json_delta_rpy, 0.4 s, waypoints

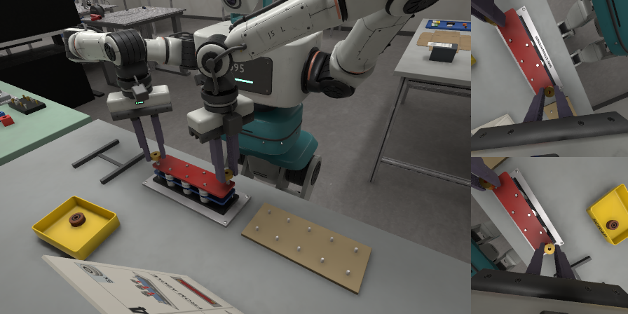R 390 -98 96, 0 1 -100, 75 -66 0, 25. L 361 102 95, 0 0 -100, -95 32 0, 25. Base. Camera 741 391 492, -66 -46 -60, -54 84 -5

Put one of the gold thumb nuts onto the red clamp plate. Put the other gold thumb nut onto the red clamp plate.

{"right": {"position": {"x": -0.8, "y": -0.8, "z": -2.0}, "rotation": {"roll": 0.0, "pitch": 0.0, "yaw": -0.1}, "grip": 0.00}, "left": {"position": {"x": 0.2, "y": 0.3, "z": -1.5}, "rotation": {"roll": 0.0, "pitch": 0.2, "yaw": 0.2}, "grip": 0.00}, "base": {"forward": -0.2, "left": 0.0, "turn_left": 0.0}}
